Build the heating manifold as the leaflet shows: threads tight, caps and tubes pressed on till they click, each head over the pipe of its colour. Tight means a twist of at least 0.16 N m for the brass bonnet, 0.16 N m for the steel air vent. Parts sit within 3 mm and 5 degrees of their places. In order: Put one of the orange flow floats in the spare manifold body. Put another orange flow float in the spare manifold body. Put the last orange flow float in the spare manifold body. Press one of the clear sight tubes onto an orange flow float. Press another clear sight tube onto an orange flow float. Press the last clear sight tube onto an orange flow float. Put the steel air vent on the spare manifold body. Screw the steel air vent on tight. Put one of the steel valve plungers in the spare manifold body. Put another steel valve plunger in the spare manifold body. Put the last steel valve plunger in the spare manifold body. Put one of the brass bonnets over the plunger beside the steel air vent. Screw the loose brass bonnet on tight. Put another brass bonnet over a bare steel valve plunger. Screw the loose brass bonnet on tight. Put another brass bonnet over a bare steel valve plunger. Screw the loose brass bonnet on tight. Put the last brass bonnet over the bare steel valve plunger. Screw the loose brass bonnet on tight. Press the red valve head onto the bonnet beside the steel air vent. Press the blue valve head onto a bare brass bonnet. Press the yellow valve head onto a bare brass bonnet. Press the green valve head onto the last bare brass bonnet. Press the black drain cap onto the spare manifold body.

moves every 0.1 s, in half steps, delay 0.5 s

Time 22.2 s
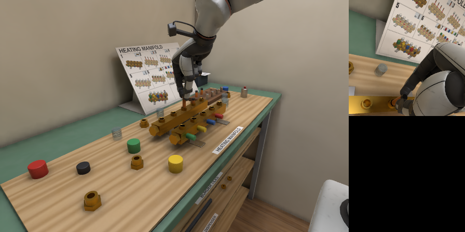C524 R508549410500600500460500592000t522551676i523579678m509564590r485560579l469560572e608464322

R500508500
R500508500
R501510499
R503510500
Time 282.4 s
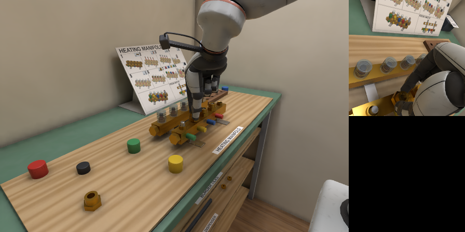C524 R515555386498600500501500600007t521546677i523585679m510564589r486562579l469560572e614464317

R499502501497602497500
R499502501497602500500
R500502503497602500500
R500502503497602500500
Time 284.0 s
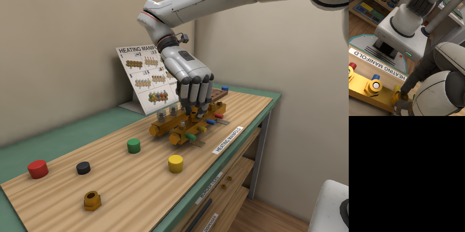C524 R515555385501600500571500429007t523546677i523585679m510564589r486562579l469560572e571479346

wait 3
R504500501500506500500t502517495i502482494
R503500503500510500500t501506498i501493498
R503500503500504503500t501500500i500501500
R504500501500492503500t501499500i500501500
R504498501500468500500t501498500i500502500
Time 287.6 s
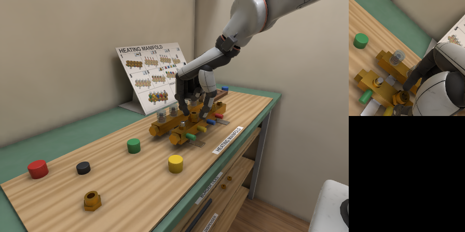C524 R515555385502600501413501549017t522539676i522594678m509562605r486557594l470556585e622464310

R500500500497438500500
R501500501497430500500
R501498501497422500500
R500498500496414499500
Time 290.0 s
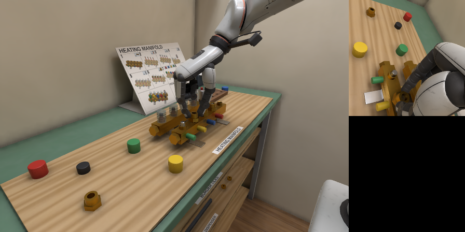C524 R515555385501600498401501488006t520547676i522586678m509562596r486557586l470557577e611464320

R504500498501542499500
R503500497501542499500
R503500497501542499500
R503500497501542499500
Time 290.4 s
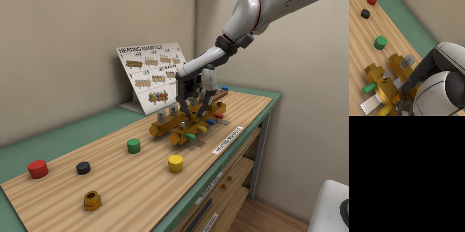C524 R515555386500600499404501527006t521547676i522586678m509562592r486558581l469559574e618464312

R503500497501544499500
R503500497501546499500
R503500497500548497500
R501500499500548497500
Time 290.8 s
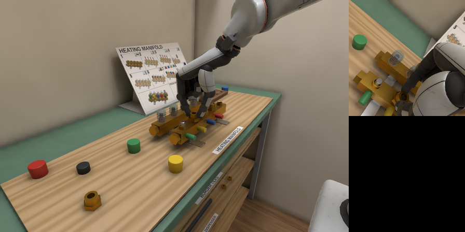C524 R515555386500600499418500557007t521547676i522586678m510564590r486560580l469559573e623465310

R501500499499554499500
R501500499499570499500
R501498499500586497500
R501498499500598497500
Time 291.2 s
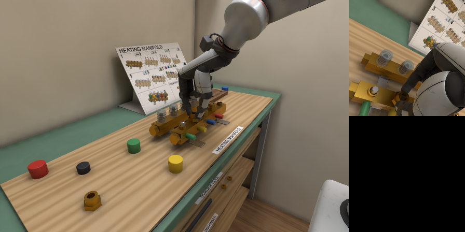C524 R515555386499600500441500581007t521547676i522586678m510564590r486560580l469559573e625465311

R501500499500604497500
R500500500500608497500
R500498500498608496500
R500498500497610497500
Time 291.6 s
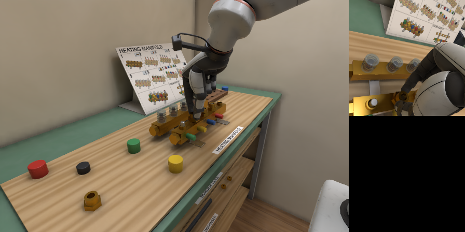C524 R515555386499600499480501598007t522547676i522586678m510564590r486560580l469559573e619464315

R500500500499610499500
R500500500499610499500
R500500500497612500500
R501500501496612502500
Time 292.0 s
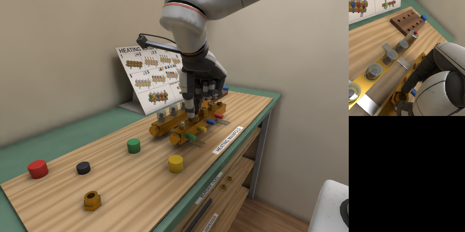C524 R515555385498600501553500585007t522546676i522585678m510564590r486560580l469559573e598465323

R501500501496610502500
R501498501497592500500
R501498501497570500500
R501498501499540501500
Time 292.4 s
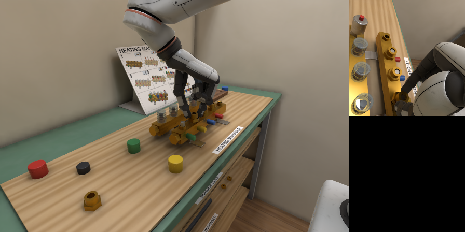C524 R515556385500600502598500518007t522547676i522585678m510564590r486560580l469559573e577473333

hold
hold
R503498500499506501500t503515495i503483494m500500499r499501499
R503498500499510501500t501506498i501493498r500501500
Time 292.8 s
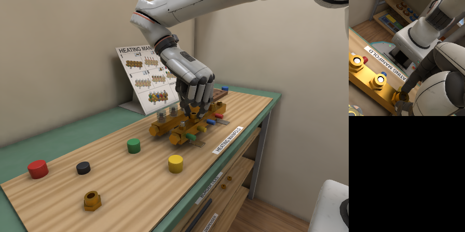C524 R515556385501600501582500443007t521547676i522585678m510564590r486560580l469559573e571479344

R503498500500504503500t500499500i500501500m500500501r500499500
R503498500501492501500m500500501r500499500
R501498499500468500500t500499500i499502500
R500500500500444500500t500498500i499502500
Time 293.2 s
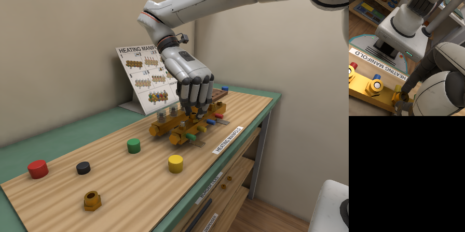C524 R515556385501600500571500430007t521547676i522586678m510564590r486560580l469559573e571480346

R501500499500418500500t500496500i499505500r500500501l500500501
R503498500501398499500t500495500i500506499m500497505r500497504l501498505
R501496499503392500500t500497500m499499505r500498508l500498504
R501498499503390500500i500502500m499499510r500499506l501497508
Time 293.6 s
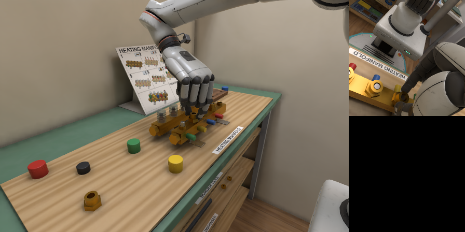C524 R515556385500600500570500429010t521545676i522587678m510564590r486559580l469559573e572479346

R501498499501390499500m499500508r500500504
R503496500501392499500m500501506r500500503l501499506
R503494500501390501500m500500503r500500503
R504496498503390503500m500500503r500500503
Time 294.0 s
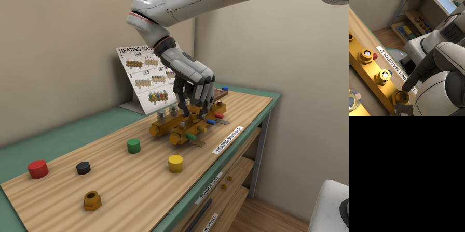C524 R515556385500600499598500479015t521541676i522592678m510563591r486559581l469559574e572477340

R503496497503396503500m500500503r500500503l500500501
R503496497500398503500m500500503r500500503
R503496497500400503500
R503496500502408504500
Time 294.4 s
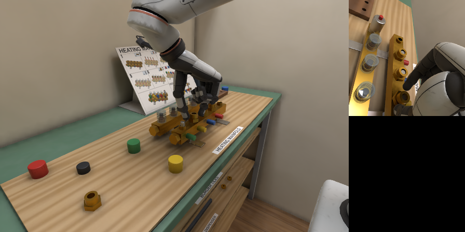C524 R515556386501600499582500558017t521540676i522595678m509562601r486557588l470555582e585469328

R503496500502420504500
R503496500500438506500r500500501
R503496500499450504500
R503498500500454503500
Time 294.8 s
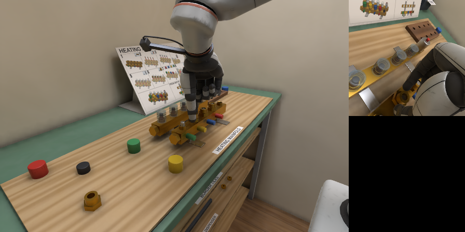C524 R515556386502600499514501599017t521540676i522595678m509562604r486557592l469555584e608464319

R503498500500454503500
R501498501499458504500
R501496501499458504500
R501498501500460503500
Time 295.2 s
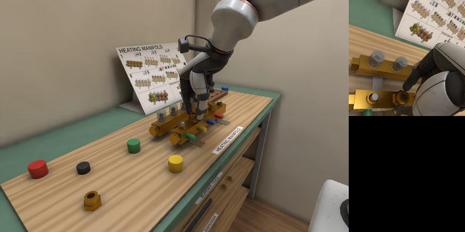C524 R515556385502600500455501589017t521540676i522594678m509562605r486557593l469555584e622464313

R501498501500460503500
R501498501499460501500
R501496501497458503500
R500498500496454502500
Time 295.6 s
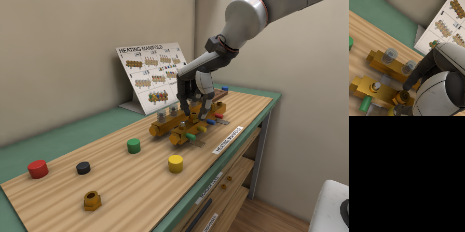C524 R515556385502600500427501569017t521540676i522594678m509562605r486557594l469555584e624465310

R499500501499452501500
R499498501499450501500
R501498501497448500500
R500500500497440500500
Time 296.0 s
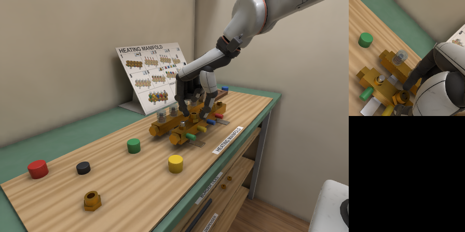C524 R515556385501600501410501543017t521540676i522594678m509562605r486557594l469555584e622464310

R500500500497430500500
R500500500497424500500
R501500501496416499500
R501500501497410497500
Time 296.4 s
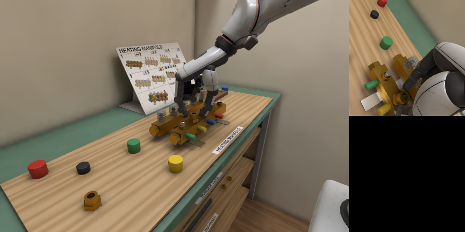C524 R515556385501600501400500508017t521540676i522594678m509562605r486557594l469555584e616464315

R501498501497420497500
R500498500496440496500i499497500
R500500500496464496500t500506501i500492500
R501502501497482497500t500511501i501487500
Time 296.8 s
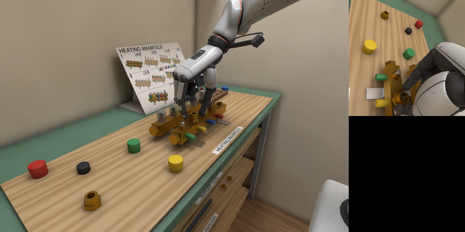C524 R515556385500600502409500458017t521540676i522594678m509562605r486557594l469555584e606464326

R503500500499492499500t500511500i501493499
Rt500506499i500498499
R501500499499522499500t501507497i501491497m500500499r500500499
R501500499499552499500t502513495i503483495m500500495r500500496l501501497
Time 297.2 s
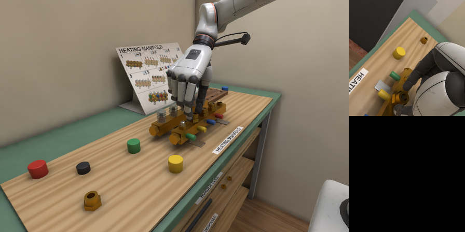C524 R515555385499600501448501415017t521540676i522594678m509562605r486557594l469555584e594468339

R504498498500576500500t503521493i504477493l501501496
R504498498501590501500m500500495r500500496
R504498498503590503500m500500496r500500496l501501496
R504498498503584503500m500500496r500500496
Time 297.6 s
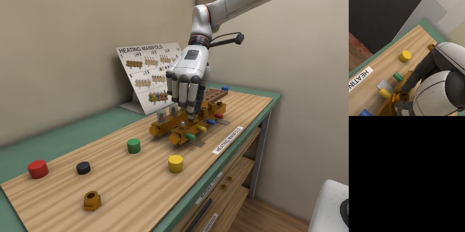C524 R515556386500600500456500410007t521547678i522588679m509562605r486557594l469555584e592470342

R504498498503580503500m500500496r500500496l501501497
R504498498503570503500m500500496r500501496l500501497
R504498498504556501500m500500496r499501496l500501497
R503498497503552500500m500500496r499501496l500501497
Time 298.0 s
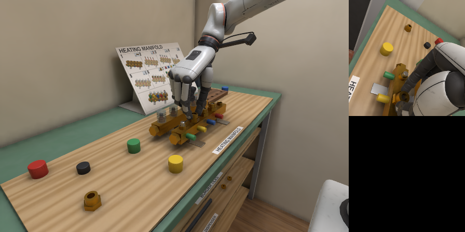C524 R515556385501600499418501443006t520547676i523585678m509562600r486557590l470556581e601466332

R503498497503550500500m500500496r499501497l500501497
R503498497503548500500
R503498497503544500500t505520494m500501497r500502498l500501498
R503498497501544501500
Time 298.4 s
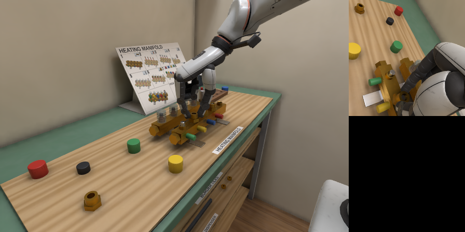C524 R515556386501600499400501498006t520547676i523586678m509562595r486557585l470558577e613464318

R503498497501542501500
R503498497501542499500r499502499
R503498497501542499500
R501498499501542499500
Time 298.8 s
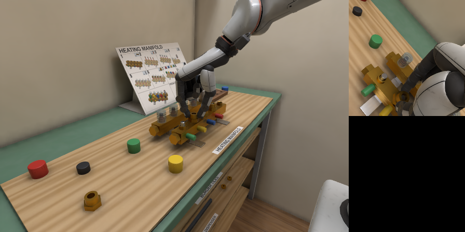C524 R515556386501600499406501535006t520547676i523586679m509563591r486558581l469559573e620464311

R501498499501544499500
R501498499501546499500
R501498499501548499500
R500498497500554500500
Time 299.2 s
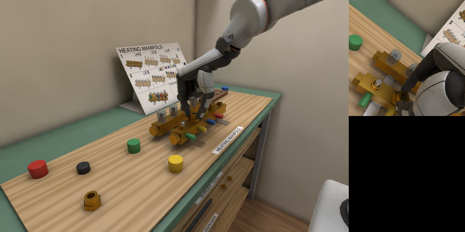C524 R515556386500600499422500563006t521547676i523586679m509564589r486560580l469560572e624465310

R501498499500570500500
R500498500500584497500
R500498500500596497500
R500498500500602497500
